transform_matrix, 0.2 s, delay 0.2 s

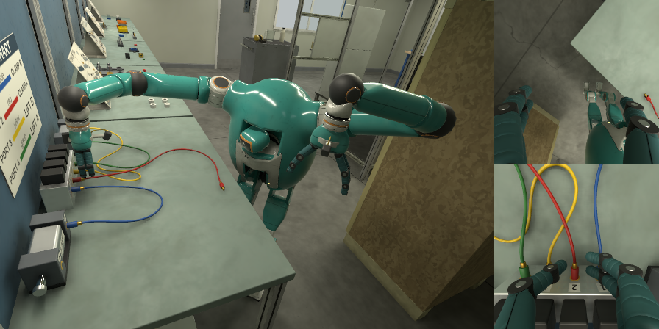R 569 -414 89, 1 -1 -100, 59 80 0, 27, tips 0 -23 145, 12 21 147, -12 21 146. L 399 269 244, 0 0 -100, 0 -100 0, 126, tips 0 75 145, 12 -74 147, -12 -74 147. Base. Camera 1026 312 629, -79 -31 -53, -43 89 12
right matrix: -0.805 0.594 0.015 0.569 0.594 0.805 -0.012 -0.414 -0.019 0.000 -1.000 0.089; gripper: 0.027; thumb: 0.000 -0.023 0.145; index: 0.012 0.021 0.147; middle: -0.012 0.021 0.146
left matrix: 1.000 0.001 0.002 0.399 0.001 -1.000 -0.001 0.269 0.002 0.001 -1.000 0.244; gripper: 0.126; thumb: 0.000 0.075 0.145; index: 0.012 -0.074 0.147; middle: -0.012 -0.074 0.147
base: 0.000 0.000 0.000

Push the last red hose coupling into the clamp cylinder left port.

right matrix: -0.947 0.320 0.015 0.508 0.320 0.948 -0.004 -0.336 -0.015 0.001 -1.000 0.094; gripper: 0.026; thumb: 0.000 -0.022 0.145
left matrix: 1.000 0.001 0.002 0.398 0.001 -1.000 0.000 0.269 0.002 0.000 -1.000 0.244
